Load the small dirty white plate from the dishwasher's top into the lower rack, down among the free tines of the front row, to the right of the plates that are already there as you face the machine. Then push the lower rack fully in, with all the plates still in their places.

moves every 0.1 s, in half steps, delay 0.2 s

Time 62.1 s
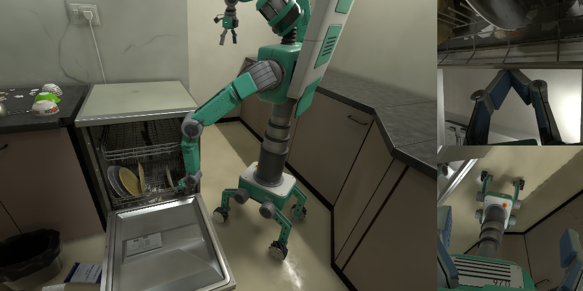C531 R517532587500600500559500581116e601462591 L447736504449580530581533549000e478607479

L491494533
L496496518
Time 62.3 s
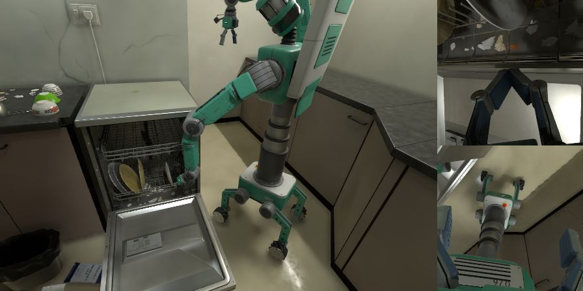C531 R517532587500600500559500581116e601462591 L444735511449580530581533549000e479608483

L499496510
L500496506
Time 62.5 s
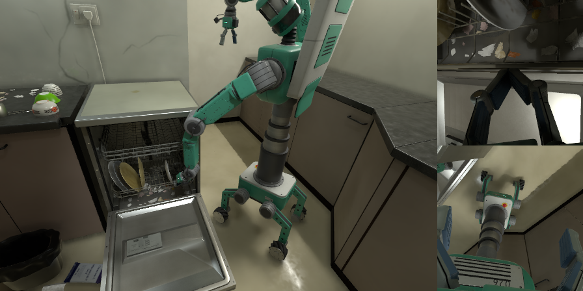C531 R517532587500600500559500581116e601462591 L443735515449580530581533549000e480608485

L500496506
L500496506
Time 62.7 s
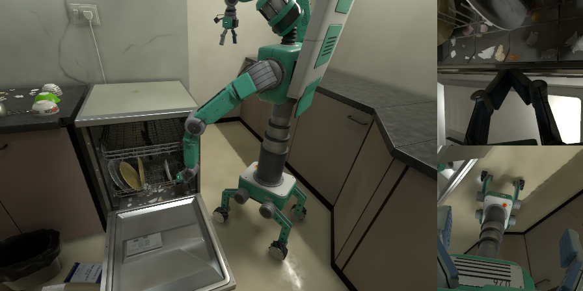C531 R517532587500600500559500581116e601462591 L442735516449580530581533549000e481608486

L501496504
L501496504
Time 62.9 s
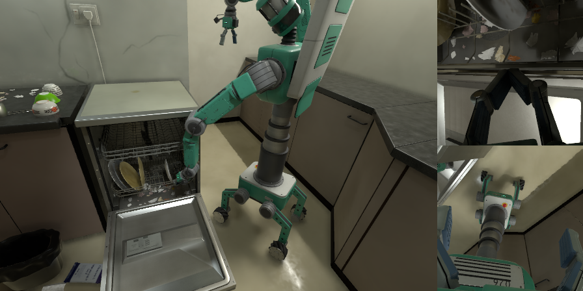C531 R517532587500600500559500581116e601462591 L442735517449580531581533549000e481609486

L500496506
hold
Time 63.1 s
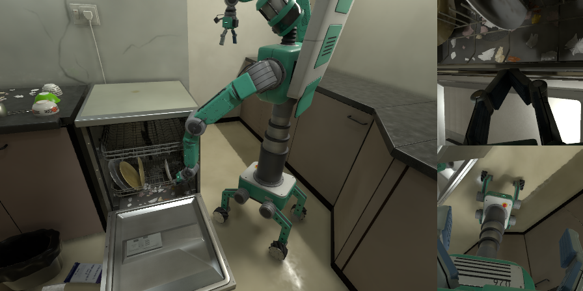C531 R517532587500600500559500581116e601462591 L442735517449580530581533549000e481609486

hold
L503492497
L507490485
L514488463
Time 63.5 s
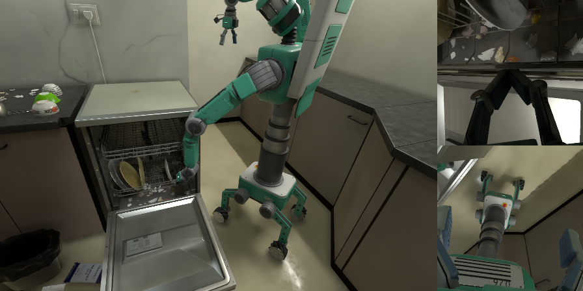C531 R517532587500600500559500581116e601462591 L442735518449580530581533549000e481609487

L521482444500500500540
L527468431500500500540
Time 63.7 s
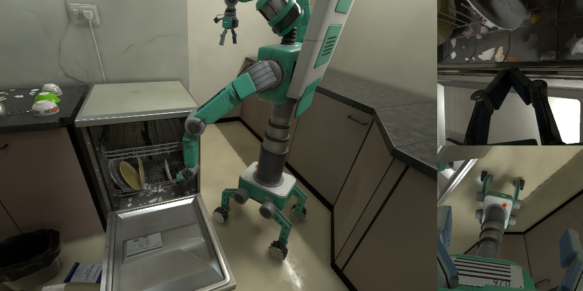C531 R517532587500600500559500581116e601462591 L443735517449580531581533549000e480608486

L531454426500500500540e456456448
L533440431500500500540
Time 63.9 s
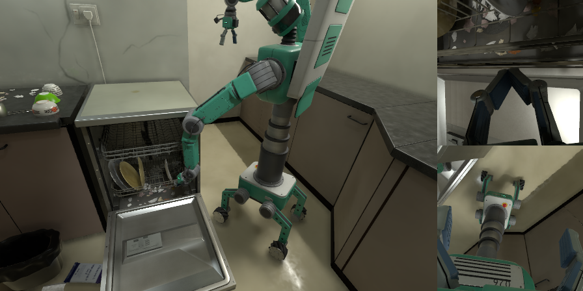C531 R517532587500600500559500581116e601462591 L445733511449580531581533549000e477606483

L531432437502500501540
L528436448500502500540
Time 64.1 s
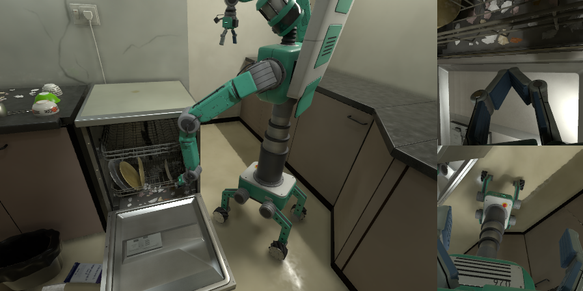C531 R517532587500600500559500581116e601462591 L448729502449580530581533549000e472601478

L522446459500502500540
L516460471500500500540
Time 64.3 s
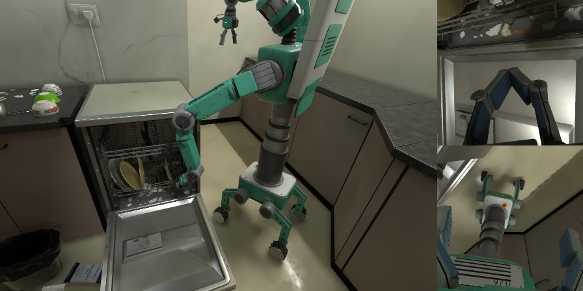C531 R517532587500600500559500581116e601462591 L451721495448580531581533549000e467594472

L510476482500500500540
L505488491499500502540
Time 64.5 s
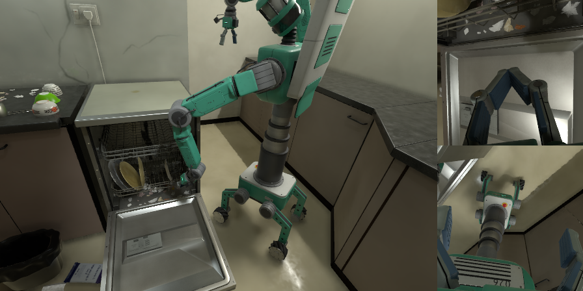C531 R517532587500600500559500581116e601462591 L454716491449580531581533548004e464589469

L503494497500500500526
L502496501500500500500
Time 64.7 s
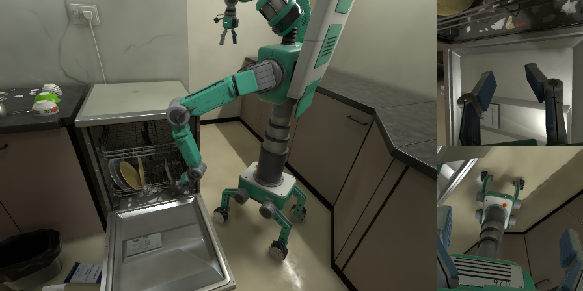C531 R517532587500600500559500581116e601462591 L455713489449580531581533549044e463587467

hold
hold
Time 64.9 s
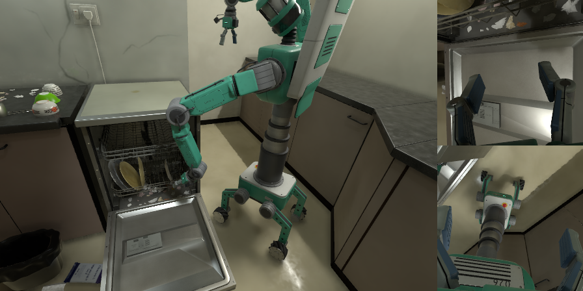C531 R517532587500600500559500581116e601462591 L455713488449580531581533549070e463587467

hold
hold
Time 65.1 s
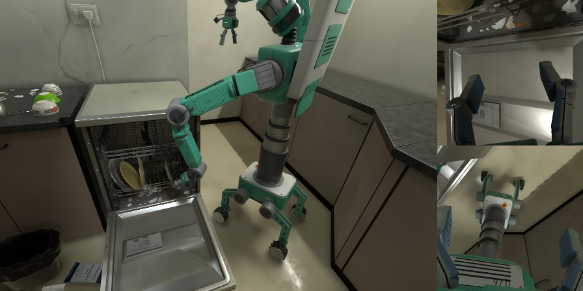C531 R517532587500600500559500581116e601462591 L455713488449580531581533549070e463587467

hold
hold
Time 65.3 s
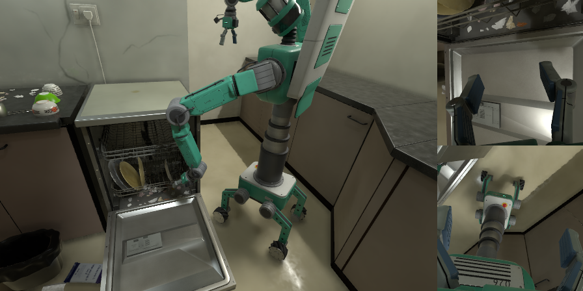C531 R517532587500600500559500581116e601462591 L455713488449580531581533549070e463587467

hold
hold
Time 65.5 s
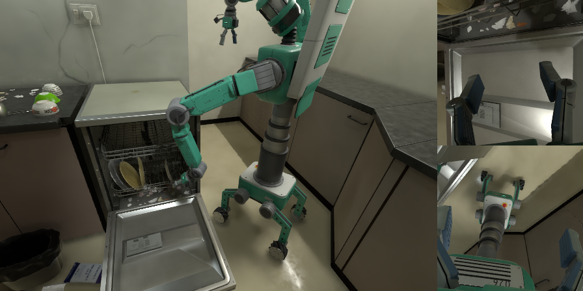C531 R517532587500600500559500581116e601462591 L455713488449580531581533549070e463587467

hold
hold
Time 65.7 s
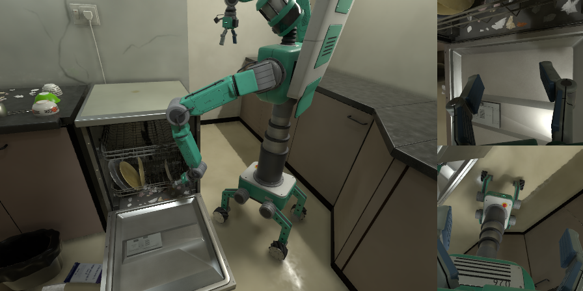C531 R517532587500600500559500581116e601462591 L455713488449580531581533549070e463587467

done
